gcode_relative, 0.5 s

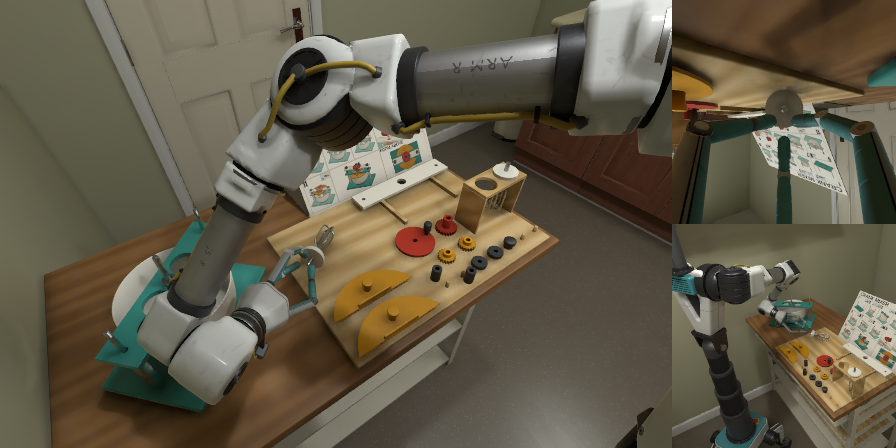R 504 -231 65, 13 -91 -39, 88 -7 46, 20, tips 0 -17 200, 14 8 199, -14 8 199. Base. Camera 216 132 616, 35 -62 -70, -89 -45 -5

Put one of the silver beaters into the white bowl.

G91 G1 X4.6 Y-22.0 Z-22.2 A0.1 B0.0 C-0.5 S20.5
